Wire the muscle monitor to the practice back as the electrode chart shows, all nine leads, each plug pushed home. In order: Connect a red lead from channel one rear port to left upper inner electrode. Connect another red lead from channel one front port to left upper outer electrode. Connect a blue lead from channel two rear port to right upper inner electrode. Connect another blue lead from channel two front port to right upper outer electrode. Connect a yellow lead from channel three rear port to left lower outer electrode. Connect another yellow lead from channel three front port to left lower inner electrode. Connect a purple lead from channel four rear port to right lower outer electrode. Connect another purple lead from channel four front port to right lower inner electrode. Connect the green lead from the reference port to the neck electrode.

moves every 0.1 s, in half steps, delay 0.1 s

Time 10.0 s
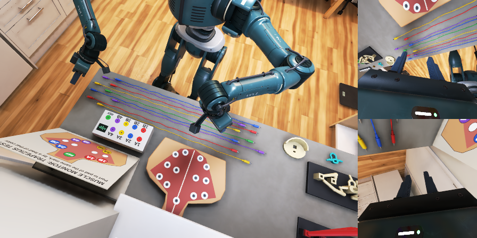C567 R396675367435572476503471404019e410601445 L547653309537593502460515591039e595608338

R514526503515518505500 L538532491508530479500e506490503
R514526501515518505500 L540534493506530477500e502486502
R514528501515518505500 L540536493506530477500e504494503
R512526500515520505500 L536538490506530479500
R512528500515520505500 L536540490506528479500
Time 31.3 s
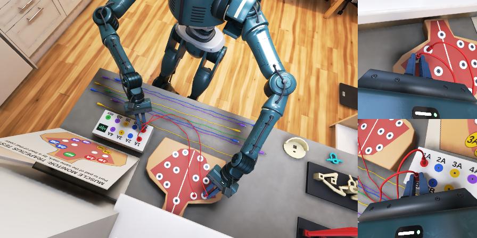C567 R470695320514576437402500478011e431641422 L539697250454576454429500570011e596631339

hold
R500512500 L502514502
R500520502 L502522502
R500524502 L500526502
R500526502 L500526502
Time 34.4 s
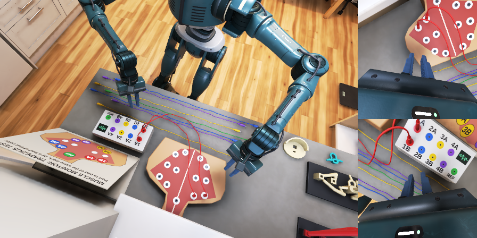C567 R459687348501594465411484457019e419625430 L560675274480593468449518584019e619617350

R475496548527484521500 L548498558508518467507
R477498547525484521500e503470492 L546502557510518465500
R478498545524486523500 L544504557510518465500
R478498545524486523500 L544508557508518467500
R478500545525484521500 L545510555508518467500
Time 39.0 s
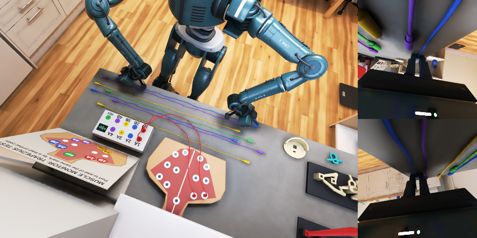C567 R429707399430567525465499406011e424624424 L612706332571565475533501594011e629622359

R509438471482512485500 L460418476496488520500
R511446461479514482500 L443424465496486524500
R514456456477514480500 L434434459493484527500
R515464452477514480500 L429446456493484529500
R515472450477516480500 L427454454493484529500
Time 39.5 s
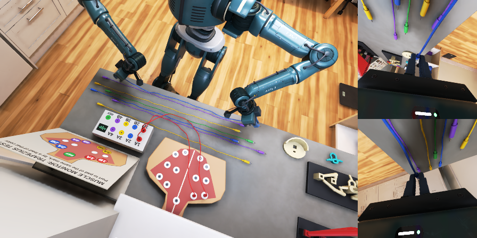C567 R432694388445582519452488413011e419615429 L596687323557579479519512598011e631619361

R515476450477516480500 L427462454492484531500
R513480452477514482500 L427468454494482531500
R515484452477514482500e495496507 L427472454494482531500
R515488450477514480500e497496504 L425474454492484531500
R515490450477514480500 L427478454492484533500
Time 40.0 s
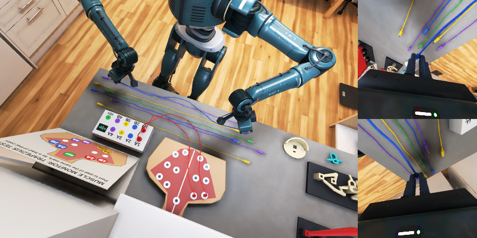C567 R436689376462592508439481423011e417614431 L578679311538591482500520598011e623617353

R517490452477514480500 L427482456492482533500
R517492452477514480500 L427484456492482533500
R515494452475514479500 L427486454492484531500
R515496452475514479500 L429488454492484531500
R517496450477514480500 L427488454492482533500
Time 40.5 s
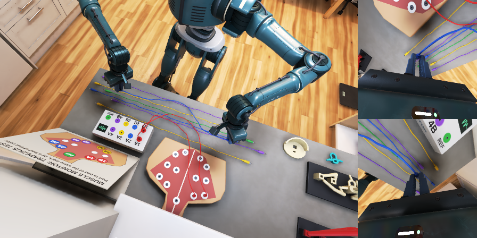C567 R441686363481598491425479437011e416617432 L558674298512597479477523594011e616616347

R518496448477514480500 L427492454492482533500
R518498448477514480500 L425494454492484531500
R516498448477516482500 L423496453492484531500e467500480
R518500448475516481500 L423498453492484531500e467500482
R518502446475514479500 L422498451490482533500e463502481
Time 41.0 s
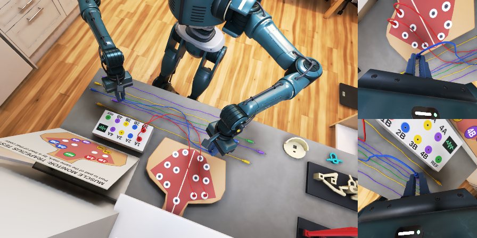C567 R446686347498595469413483454011e417622432 L535672284485595472453518586011e606617342

R518504444477514480500 L418502450492482533500
R519504440477514480500e510518492 L416506450492484531500
R519504440477514480500 L416512448493484529500
R519506438477514482500 L416520448491484529500
R519508438477514482500 L420530449491486527500
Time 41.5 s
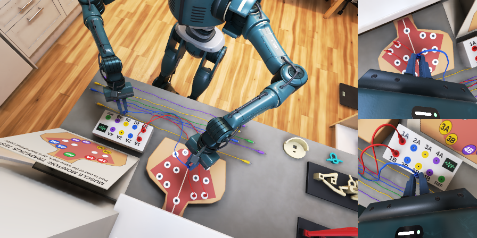C567 R450687332509587451406492468011e420629428 L515674272466586463437509577011e592621337

R518510444481512484500 L435544458494488523500
R515510450484510487500 L451554467494490519500
R512512455489508492500 L468556476496494513500
R511510461493504495500 L481554484497496508500
R510510467494502497500 L490548490e476516500
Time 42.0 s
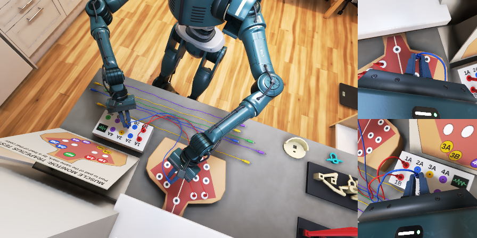C567 R455690318514578439403500478011e427636423 L500686262455577455430500571011e580631335

R507512475 L495538493
R503508484500500500500 L498520498
R501504492 L500510500
hold
hold
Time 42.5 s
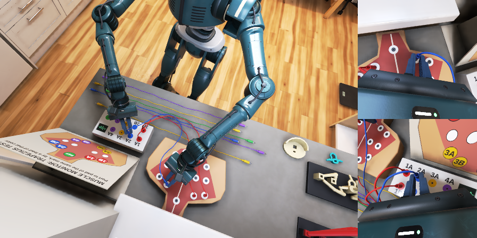C567 R456692313514577437402500478011e431637420 L499693261455576454429500571011e578632335

hold
R500502500 L500504502
R500508500 L500510502
R500512500 L500514500
R500512500 L500512500
R500514500 L500514500
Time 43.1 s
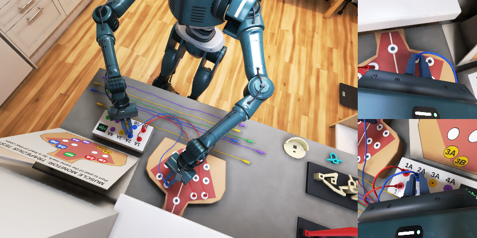C567 R456693313514577437402500478011e432638420 L499695261455576454429500571011e577634336

R500516500 L502516500
hold
hold
hold
hold
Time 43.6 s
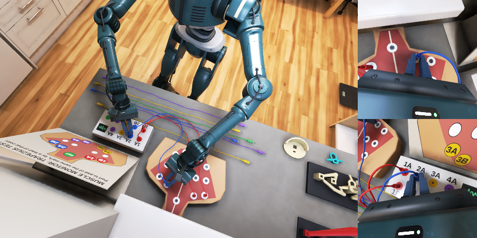C567 R456695313514577437402500478011e432639420 L499697261455576454429500571011e577635336

R502512500 L500512500
R502520500 L500522500
R500524500 L500524500
R500526500 L500528500
R500526500 L500526500
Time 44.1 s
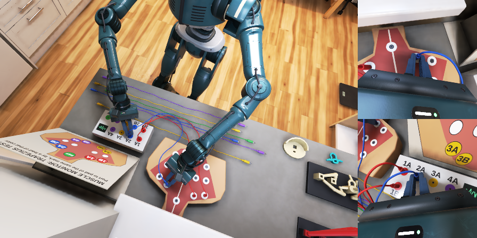C567 R456697313514576436402500478011e433641420 L499699261454575453429500570011e576636336

L500522502
hold
hold
R500516500 L500516500
R500508500 L500510500
R500504500 L500504502
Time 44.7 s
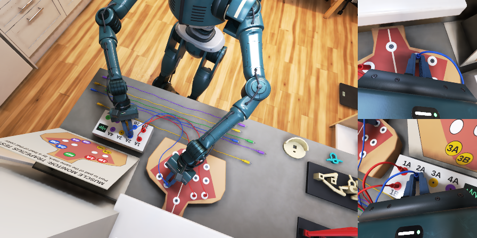C567 R456697313514576436402500478011e433641420 L499699261454576454429500571011e576636336

R500500500 L500500502
hold
hold
R500500502500500500514 L500500502502500500514
R500500502500500500508 L500500502502500500508
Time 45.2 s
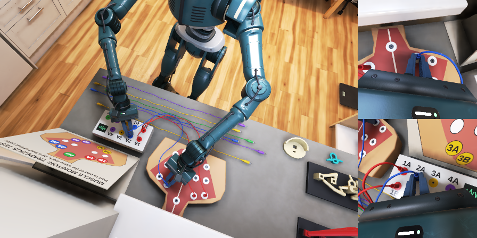C567 R456697313514576437402500478011e433641420 L499700261454576454429500571014e576636336

hold
R500498500
R494490509502500500500 L507486505500500498500
R486474530502498502500e463476524 L519460518
R477466547507494507500 L529440528501504492500
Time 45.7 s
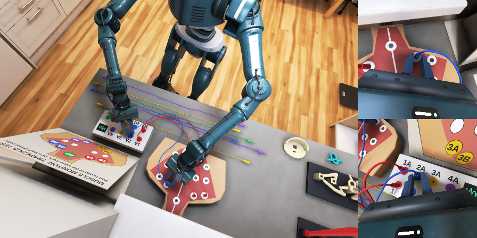C567 R455695316514577438403500478019e429638422 L501696263455577455429500571019e580633336

R470470553516490513500 L537432533503510482500
R466476553521488516500 L540436536507516473500
R464480554525486521500 L546442539508518469500
R464486552525484521500 L551450542508518467500e528458503
R464488550525484521500 L558462541508518467500e528464505
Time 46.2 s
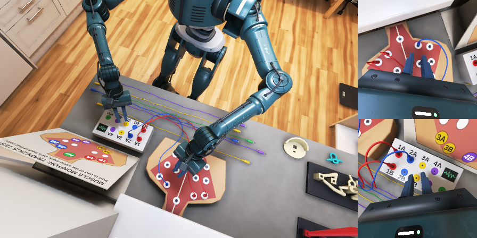C567 R446689330508588452406490467019e421629428 L511680272467587463439511578019e591622336

R463490546527484521500 L558474539508518467500e524470504
R463492544527484521500e496466501 L558484539508518467500
R465496544525484521497 L558490539508518467497
R466494543525484521500 L558496539508518467500
R466498541525484521500 L558500537508518467500
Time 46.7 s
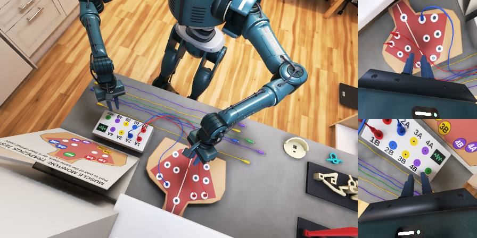C567 R436686342495596474415482450016e420621428 L527674283490596472458521588016e597616338

R466498539524486523500 L556504537508518467500
R468500539524486523500 L555506534508518465500
R468500539525484521500 L553510534508518465500
R466502539525484521500 L551512534508518467500
R467504537525486521500 L551514534508518467500
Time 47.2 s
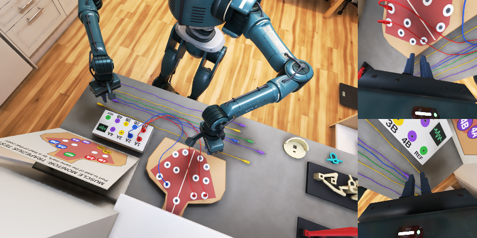C567 R426686354475597496429479432016e420618427 L543676294519596479484524596016e600615339

R467506537524486523500 L551516532508516467500
R467508537524486523500e507488493 L551520534508516467500e508496503
R469510537525484521500 L551522534508518469500
R467512537525484521500 L551522534508518469500
R466516539525486521500 L551528534508518467500
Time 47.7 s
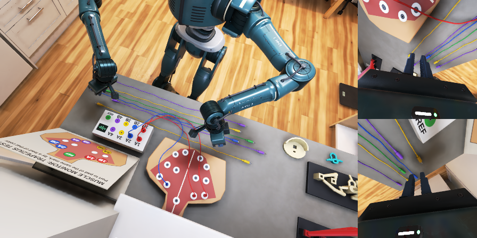C567 R417688364455589513444484419016e422616426 L557682303543588480507519598016e602616340

R466518539525486521500 L551532534508518467500
R466524539525484521500 L553538534506516467500
R466530539525484521500 L553544532506516469500
R469534535523486520500 L546548529507516471500
R475536528519488518500 L540550526507514473500
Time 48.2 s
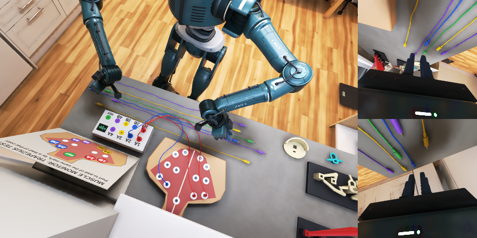C567 R408695375437574524459494409016e422620425 L571693312565573477527507596016e602620340

R480538521516490515500e514520488 L529550520504512478500e483518493
R485536516514492513500 L520546514503510484500e475514491
R492536509509494508500 L511542508502506490500e481518494
R497534506 L505538505e486520497
R497524504 L504530503
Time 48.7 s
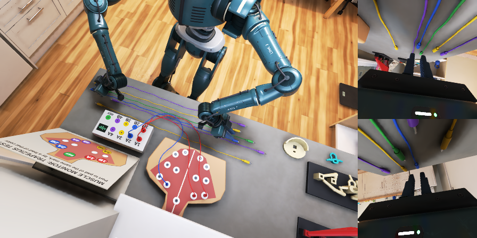C567 R405705378429565526465500406016e426626422 L576704315572564473534500594016e597626338

R500514502500500500500 L502516502
hold
hold
R500500500
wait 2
R481506505 L518506491
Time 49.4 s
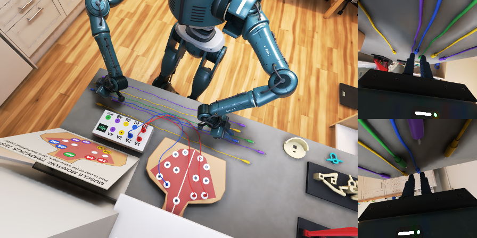C567 R404707379428565526465500406016e426627422 L577707316572564473534501594016e597626338

R464510510 L533512484500500498500
R468516508e487522518 L531516485
R483516505e491524515 L518516493
R493512505 L508512499
R498506502 L505506505
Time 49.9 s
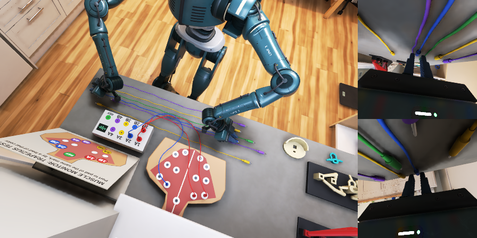C567 R398711380429565527465500406016e424631425 L583711313572564473534500594016e599627340

R498510500 L503510507
R500512498 L501514504
R500510500
L498506500
hold
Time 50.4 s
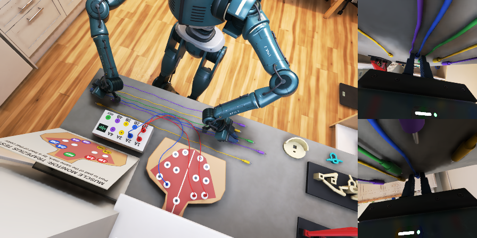C567 R398712380428564527465500406016e424632425 L583712314573563473534500594016e599628339

R500504500500500500484 L500506500502500502484
hold
hold
hold
hold
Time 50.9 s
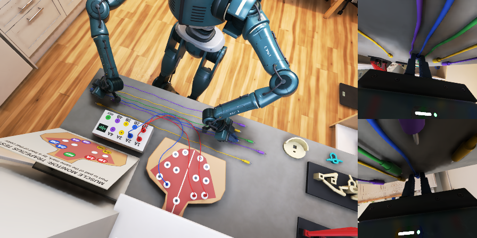C567 R398712380428564527465500406016e424632425 L583712314572564474534500594011e599628340

hold
hold
hold
hold
hold
R503480494496500497500 L496474497499500504500
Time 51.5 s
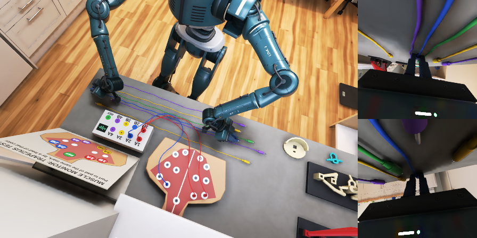C567 R398712381428564527465500406010e424632425 L583712314572564474534500594011e599628340

R507456493493502495500 L492442497499498506500
R514440490488508490500 L485420493496490513500
R523440484483512483500 L476414489494486521500
R528448479479514480500 L463416481493484527500e526464511
R531456475477516480500 L455422478491482529500e513468504
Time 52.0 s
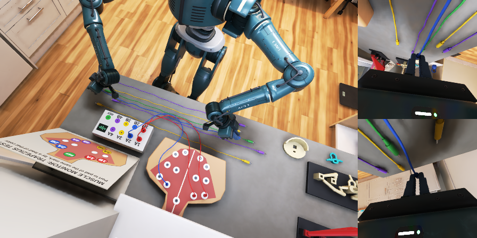C567 R403698377438575523457492410010e419623429 L577692311563574477525509596011e608620343

R534466472477516480500 L447434476491480529500e502472502
R536470470477514480500 L444444475493480529500e494482497
R538476472477514480500 L442452473493482529500e492484497
R538480472477514482500e495488505 L442456471490482531500
R536484470477514482500 L440462471490482531500
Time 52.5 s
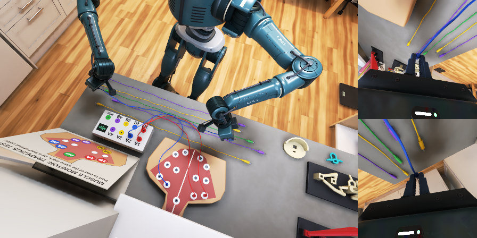C567 R413690369457589512443483420010e417619432 L562677304544587480503521598011e607614342

R536486470477514480500 L438468470490482531500
R538490472480514478500 L436474470490480531500
R538490470477514480500 L436476472490480531500
R538492470477514480500 L438478472492482531500
R536492470477514480500 L436480472492482531500
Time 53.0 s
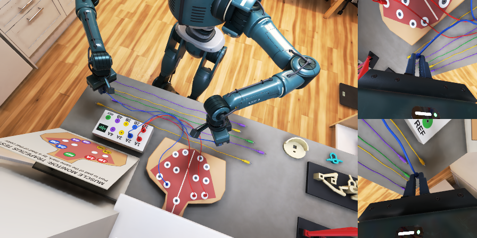C567 R423687361475597497429480433010e415620434 L545669296521595478478526594011e601612340

R536494470477514480500 L434484470490482531500
R538496468477514482500 L434488470490482531500
R538498468477514482500e497508506 L434490470490482531500
R538498468477514480500 L432492469490482531500
R539500466477514480500 L431494467490482531500
